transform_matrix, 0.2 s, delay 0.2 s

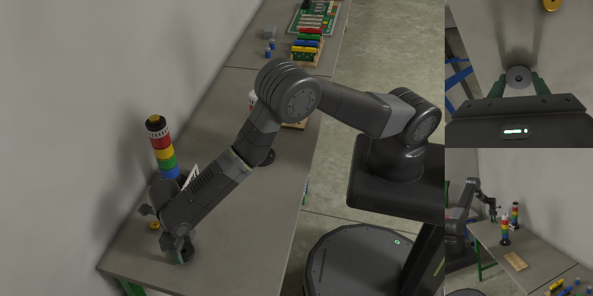R 566 412 27, 0 0 -100, 1 -100 0, 56. Base. Camera 200 856 911, 31 -66 -69, -94 -34 -10
matrix: 1.000 0.009 0.001 0.566 0.009 -1.000 -0.003 0.412 0.000 0.003 -1.000 0.027; gripper: 0.056
base: 0.000 0.000 0.000

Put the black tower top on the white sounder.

matrix: 1.000 0.009 0.001 0.561 0.009 -1.000 -0.002 0.388 0.001 0.002 -1.000 0.094; gripper: 0.046
